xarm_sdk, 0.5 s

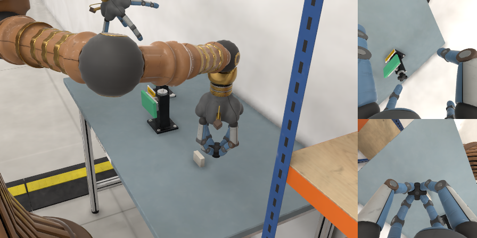R 583 -475 160, 1 -1 -100, -18 98 -1, 23, tips 0 -22 177, 21 -1 178, 0 21 178, -21 -1 178. L 619 294 268, 54 6 -84, -2 100 6, 141, tips 0 81 179, 146 0 157, 0 -80 179, -146 0 157. Base. Camera 45 -1270 826, 39 76 -52, 89 -45 2
right.set_servo_cartesian([582.6, -475.4, 159.7, -179.6, 0.2, -169.6])
right.set_gripper_position(100)
right.move_thumb(0.0, -22.1, 177.3)
right.move_index(21.2, -0.6, 177.7)
right.move_middle(-0.1, 20.5, 177.7)
right.move_ring(-21.1, -0.7, 178.0)
left.set_servo_cartesian([619.2, 294.3, 268.5, 176.0, 32.8, 178.9])
left.set_gripper_position(615)
left.move_thumb(0.0, 80.6, 178.7)
left.move_index(146.3, 0.0, 157.3)
left.move_middle(-0.4, -80.2, 179.0)
left.move_ring(-145.5, 0.0, 157.3)
base.move(0.0, 0.0, 0.0)

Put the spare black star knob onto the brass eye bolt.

right.set_servo_cartesian([585.8, -362.7, 197.1, -180.0, 0.0, -151.3])
right.set_gripper_position(35)
right.move_thumb(0.0, -9.1, 169.3)
right.move_index(-0.8, 1.4, 164.7)
right.move_middle(-1.2, -1.5, 164.7)
right.move_ring(1.9, 0.3, 164.1)
left.set_servo_cartesian([619.0, 294.5, 268.5, 176.1, 32.8, 179.0])
left.move_thumb(0.0, 80.8, 178.7)
left.move_index(147.0, 0.0, 157.2)
left.move_middle(-0.7, -80.3, 178.9)
left.move_ring(-145.6, 0.0, 157.3)
